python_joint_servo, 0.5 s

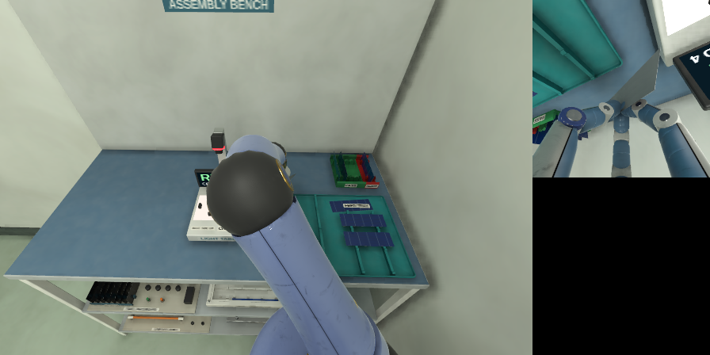R joints -58 36 -51 110 36 21 -41, 592 114 134, 50 -10 -86, 76 53 38, 0, tips 0 -9 146, 6 4 147, -6 4 146. Torso joints 571. Base. Head 0 46. Camera 21 151 737, 70 0 -72, 0 -100 0
arm.servo_j([-1.019, 0.626, -0.892, 1.924, 0.624, 0.365, -0.722])
arm.gripper.move(0.000)
arm.move_thumb(0.000, -0.009, 0.146)
arm.move_index(0.006, 0.004, 0.147)
arm.move_middle(-0.006, 0.004, 0.146)
torso.move(0.571)
base.move(0.000, 0.000, 0.000)
head.move(0.000, 0.798)

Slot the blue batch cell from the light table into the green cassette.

arm.servo_j([-0.295, 0.626, -0.497, 1.665, 0.628, 0.534, -1.552])
arm.move_thumb(0.000, -0.003, 0.144)
arm.move_index(0.000, 0.000, 0.143)
arm.move_middle(0.001, 0.000, 0.143)
